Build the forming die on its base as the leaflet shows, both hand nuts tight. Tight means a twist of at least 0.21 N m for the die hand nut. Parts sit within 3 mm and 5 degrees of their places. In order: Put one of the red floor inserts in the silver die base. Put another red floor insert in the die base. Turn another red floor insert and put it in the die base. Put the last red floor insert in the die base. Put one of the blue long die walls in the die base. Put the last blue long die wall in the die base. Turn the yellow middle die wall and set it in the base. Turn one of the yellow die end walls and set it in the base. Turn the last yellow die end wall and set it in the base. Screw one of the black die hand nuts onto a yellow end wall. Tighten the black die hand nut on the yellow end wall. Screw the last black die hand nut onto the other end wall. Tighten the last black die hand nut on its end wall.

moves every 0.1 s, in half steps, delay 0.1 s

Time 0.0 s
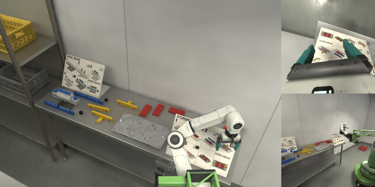C541 R622800472500600500400500500094e549781474

hold
E510500
E535500
E568500
E599500
E617500
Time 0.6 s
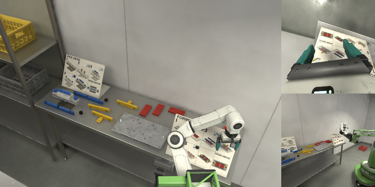C541 R622800472500600500400500500094e549781474

E616500
E598500
E564500
hold
hold
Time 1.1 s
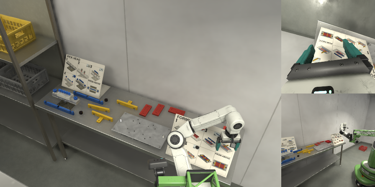C541 R622800472500600500400500500094e549781474

hold
hold
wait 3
R500496500
R500488500e500488500
R500476498e500476500
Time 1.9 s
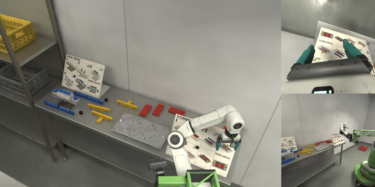C541 R621800472500600500400500500094e549781474

R500466498e500466500
R500458500e500460500
R500450500e502454498
R500448500e502454498
R500452500e502456498
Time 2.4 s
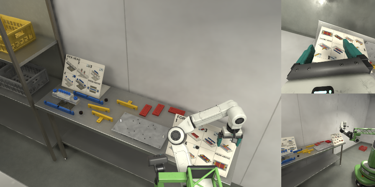C541 R621789472500600500400500500094e549771474

R500458500e500458500
R500460500e500458500
R500458500e500458500
R500458500e500460500
R500460498e500460500
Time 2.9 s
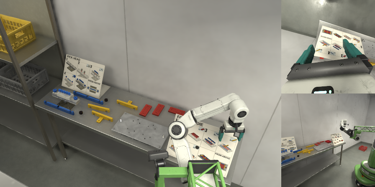C541 R621777472500600500400500500094e549760474

R500460498e500460500
R500460500e500460500
R500460500e500460500
R500458500e500460500
R500458500e500460500
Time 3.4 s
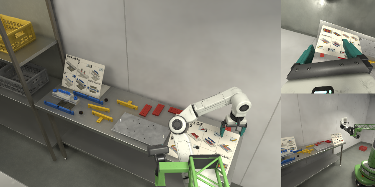C541 R622767472500600500400500500094e549750474

R500462500e500460502
R500458500e500458500
R500456498e500458500
R500458498e500458500
R500458500e500458500
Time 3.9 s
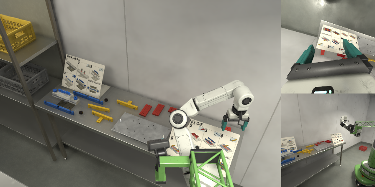C541 R622756471500600500400500500094e549739474

R500460500e500460500
R500460500e500460500
R500460500e500460500
R500464500e498462502
R500474500e495468503
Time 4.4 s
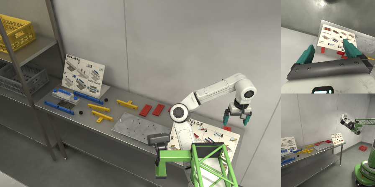C541 R622744472500600500400500500094e549726474

R500484500e497480504
hold
R500498498
hold
hold
hold
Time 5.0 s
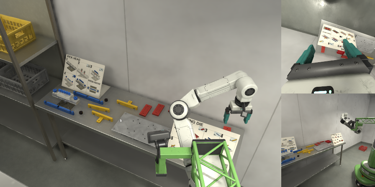C541 R622743472500600500400500500094e549723475

E504501
E521507
E550516
E584527
E613536
E633542
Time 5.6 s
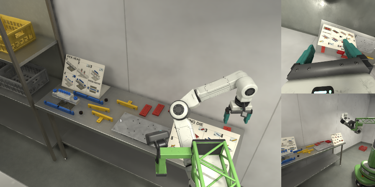C541 R622743472500600500400500500094e549723475

E640544
E633542
E614536
E583526
hold
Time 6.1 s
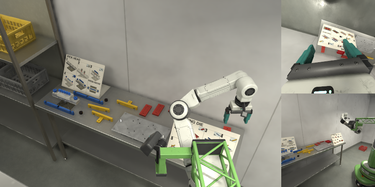C541 R622743472500600500400500500094e549723475

hold
hold
hold
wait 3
E505502
E525507
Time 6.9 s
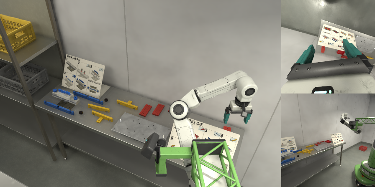C541 R622743472500600500400500500094e549723475

E556515
E586523
E604527
E601527
E577521
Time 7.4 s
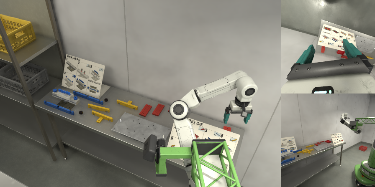C541 R622743472500600500400500500094e549723475

hold
hold
hold
hold
hold
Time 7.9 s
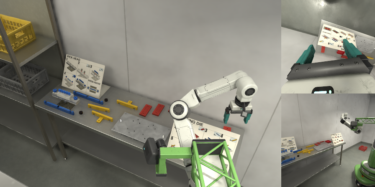C541 R622743472500600500400500500094e549723475

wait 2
E496499
E482498
E458496
E430494
E403491
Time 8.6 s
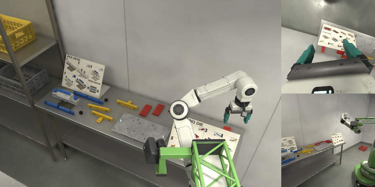C541 R622743472500600500400500500094e549723475

E378489
E358487
E342485
E332485
E328484
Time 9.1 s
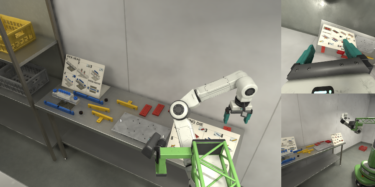C541 R622743472500600500400500500094e549723475

E330485
E338485
E351486
E370488
E394490
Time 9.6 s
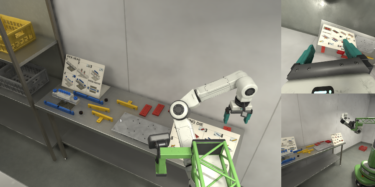C541 R622743472500600500400500500094e549723475

E421493
E451496
hold
hold
hold
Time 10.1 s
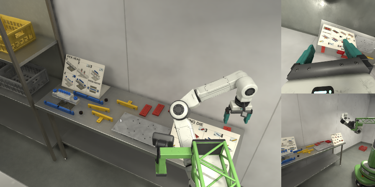C541 R622743472500600500400500500094e549723475

hold
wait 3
B501501500
B504502500
B509503500
B513505500
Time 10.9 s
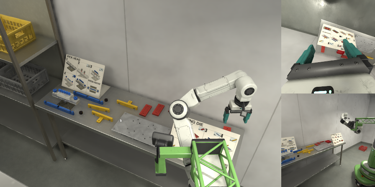C541 R621743473500600500400500500094e548723475

B517507500
B520508500
B524509500
B527511500
B530512500
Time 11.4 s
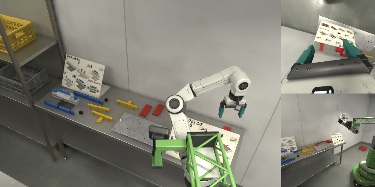C541 R617743484500600500400500500094e545723485

B533513500
B535514500
B537515500
B538515501
B539515501
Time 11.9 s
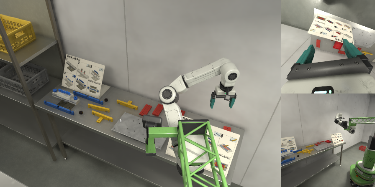C541 R609743503500600500400500500094e537723503

B540516500
B540516500
B540516500
B539516500
B538515500
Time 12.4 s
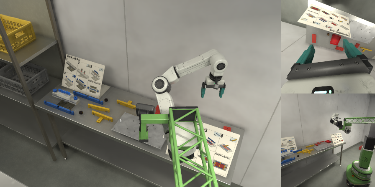C541 R601743524500600500400500500094e529723525

B536514500
B533513500
B531513500
B529512500
B526510501
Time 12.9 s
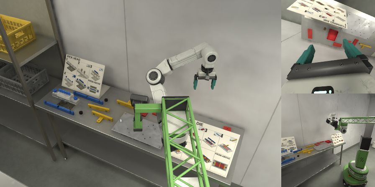C541 R593743543500600500400500500094e521723544

B522508501
B518507500
B514506500
B510504500
B506502500
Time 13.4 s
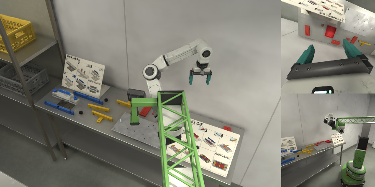C541 R589743553500600500400500500094e517723555

hold
hold
hold
hold
R497508505500502500476
R492518510
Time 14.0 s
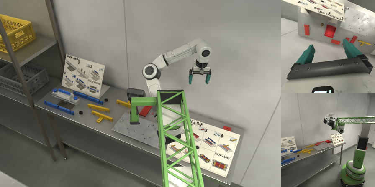C541 R589743554500600500400500500094e516723557

R488530518500504500500
R486540524500506500500
R482552534500506500500
R477562539500508500500e467534507
R474568544500508500500e458524497
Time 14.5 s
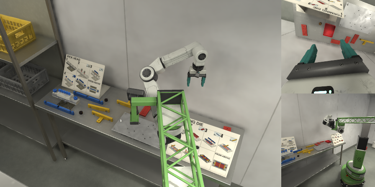C541 R585753561500600500400500505073e512730560

R471572547500510500500e458530499
R472574549500510500500e464546505
R472576549500510500500e466542503
R469574547500510500500e463526493
R467572546502510499500e463530493
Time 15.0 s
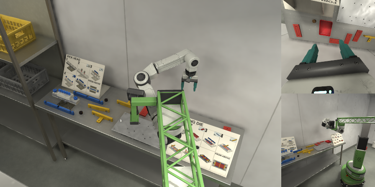C541 R578773573500600499401500514070e502740560

R465572547502510499500e466542497
R465572547500508500500e467530492
R460572544500508500500e465518486
R457570542500510500500e466526488
R453570541500510500500e466538490
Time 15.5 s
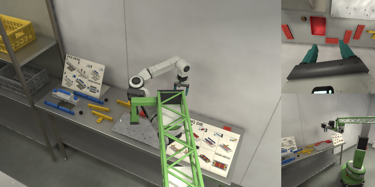C541 R568792585500600500403500522070e493747558

R451568542502508499500
R449566540502508499500
R446566539500508500500e471572493
R444564538500508500500e476596496
R440562539500506500500e474586488
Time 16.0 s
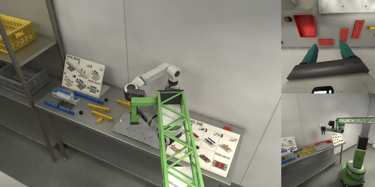C541 R555811596501600499405501530070e484761556

R437560537502506501500
R434560534502506501500e476550479
R436554531500508500500e475540478
R434558532500508500500
R434558532501506502500
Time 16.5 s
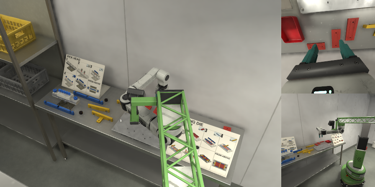C541 R538827606501600499407501537070e478778551

R434556532501506502500
R432556532502506499500
R432556532502506499500
R435554529500506500500e490518486
R441548528501506502500
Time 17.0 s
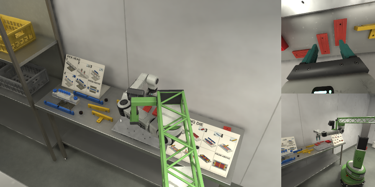C541 R520842614501600500409501542070e474786547

R450540523501506502500
R460534521
R469524516502502499500
R478518512502502499500
R489508505
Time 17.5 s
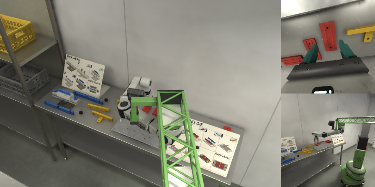C541 R509851620501600500411501545070e473789546

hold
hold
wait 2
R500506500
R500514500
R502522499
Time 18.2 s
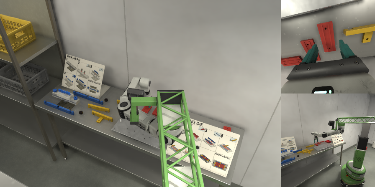C541 R508852621500600500411500546070e473790546

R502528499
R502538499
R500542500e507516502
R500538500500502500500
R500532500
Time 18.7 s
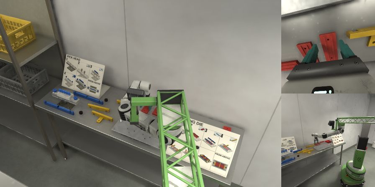C541 R508861621500600500411500546070e475795545

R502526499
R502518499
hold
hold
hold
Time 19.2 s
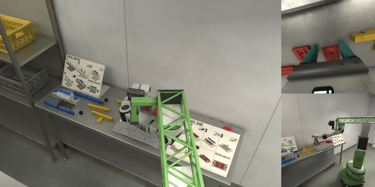C541 R508867621501600500411501546070e476797545

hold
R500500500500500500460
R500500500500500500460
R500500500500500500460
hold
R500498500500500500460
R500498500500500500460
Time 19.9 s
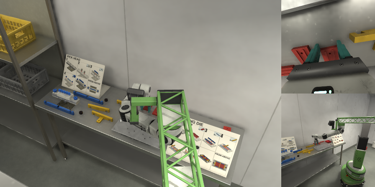C541 R508867621500600500411500546056e476797545

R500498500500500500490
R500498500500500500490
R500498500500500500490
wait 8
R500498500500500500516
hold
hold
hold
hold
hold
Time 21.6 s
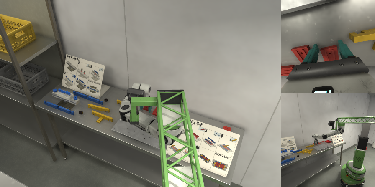C541 R508867621500600500411500546070e476797546

hold
hold
R503498503
R507500511500498500500
R511500518
R512500522500498500500
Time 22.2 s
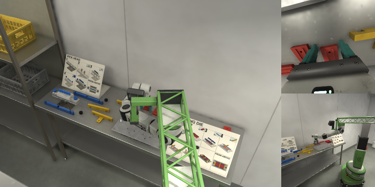C541 R509867622500600500411500546071e477797546

R514500529500498500500
R517500535500496500500
R518500537
R518500537501498502500
R515500533501498502500
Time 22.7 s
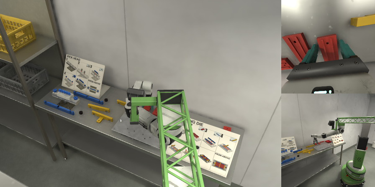C541 R513867631501600499410501544071e485797553

R513500526500498500500
R509498518500498500500
R508498514
hold
R501500502
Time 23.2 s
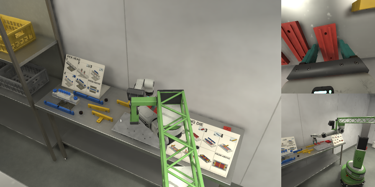C541 R516867636500600499409501542071e492796559

hold
R500500500
R500500500500498500460
R500498500500498500460
R500498500500500500460
hold
R500500500500500500460
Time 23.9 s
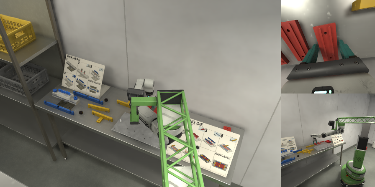C541 R516867637500600499409500542064e493796559

R502500499500500500460
R502500499500500500490
R500500500500500500490
R500500500500500500490
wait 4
R499488498
R499476498
R499460498502500499500e485476498
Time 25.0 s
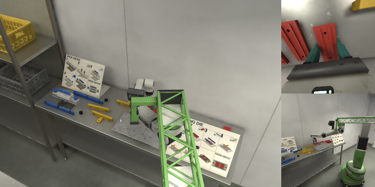C541 R516867636500600499409500542055e493796559

R499448496e481470497
R493434489e473466491
R487430481
R475442459
R461464438499502498500
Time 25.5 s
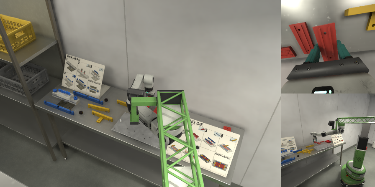C541 R514853634500600500409500542055e486789557

R452482426
R451492422e430502431
R452496422498502501500e436500430
R450496420e442502430
R451498422500502500500e445504425
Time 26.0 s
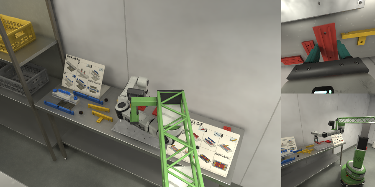C541 R503848616500600500410500543055e468788541

R451500422e449502423
R452500422498502501500
R452498422
R452498422499502498500
R450500420499502498500
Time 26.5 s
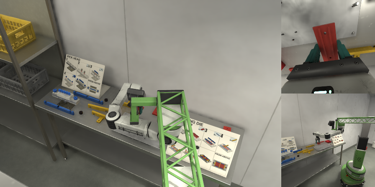C541 R490848596500600500410500545055e456789520

R453502425e472498418
R460508436498502501500
R472522458
R486536477
R494536491
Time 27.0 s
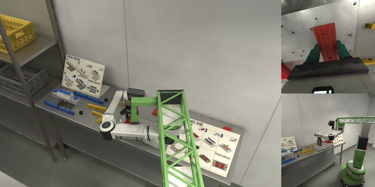C541 R479851578501600500411501546055e449791501

R499526498
R500514500
hold
hold
hold
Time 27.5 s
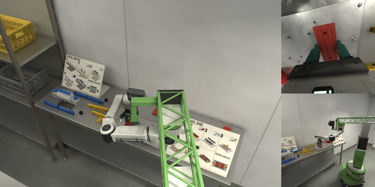C541 R478857577501600500411501546055e450795500

R500500500
R500502500
R500504500
R500506500501500502500
R500508500
R500506500
